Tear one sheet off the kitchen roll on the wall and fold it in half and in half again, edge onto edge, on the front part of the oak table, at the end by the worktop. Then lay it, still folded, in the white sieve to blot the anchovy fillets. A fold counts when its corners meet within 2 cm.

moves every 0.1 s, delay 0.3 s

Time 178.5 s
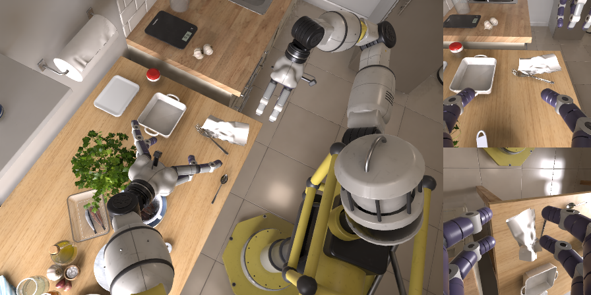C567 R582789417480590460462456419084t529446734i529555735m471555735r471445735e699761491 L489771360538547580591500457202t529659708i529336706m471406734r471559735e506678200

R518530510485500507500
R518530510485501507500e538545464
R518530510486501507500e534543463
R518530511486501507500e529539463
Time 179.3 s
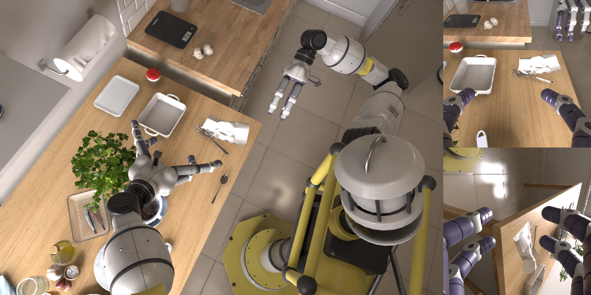C567 R597811424464555424477416451084t529446734i529555735m471555735r471445735e736805464 L489771360538547580590500457202t529659708i529336706m471406734r471559735e506677200

R512522506490500504500e507517482
R509516504494500502500
R504508502498500500500
hold
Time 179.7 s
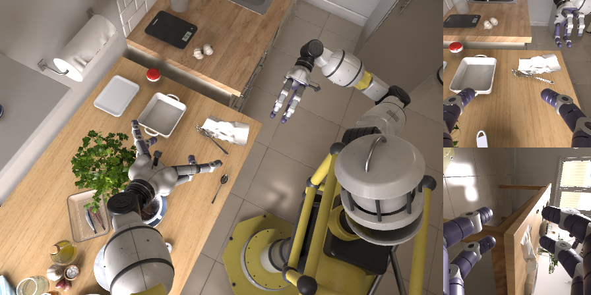C567 R604823428459530414488405472084t529446734i529555735m471555735r471445735e743818451 L489771360538547580590500457202t529659708i529336706m471406734r471559735e506677200

R500500500
hold
L501501501
R500500500500500500500 L507503506
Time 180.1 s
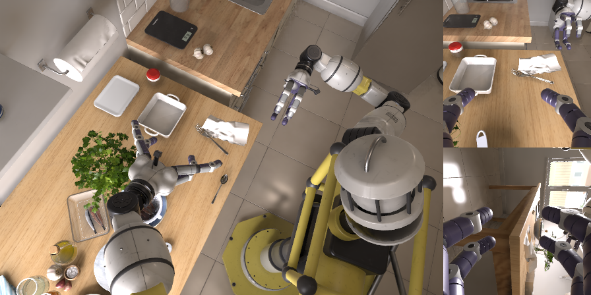C567 R606827429458523412490403479084t529446734i529555735m471555735r471445735e744822447 L489771360538547580590500457202t529659708i529336706m471406734r471559735e506677200

L515505513499499501500
L524508521498497501500
L531510527497496501500
L536514531497496501500
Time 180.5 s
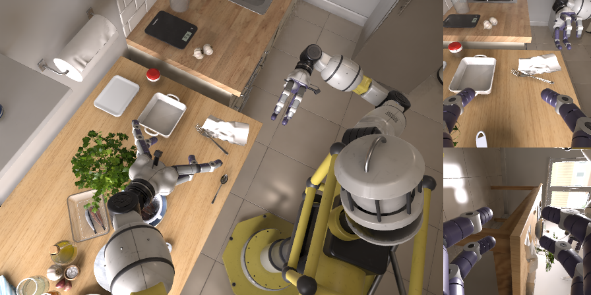C567 R606827429458524412489403478084t529446734i529555735m471555735r471445735e744821448 L490772361538547580590500457202t529659708i529336706m471406734r471559735e506678201

L539514534497495502500
L541515534497495502500
L540513533498495501500
L539514533498496501500
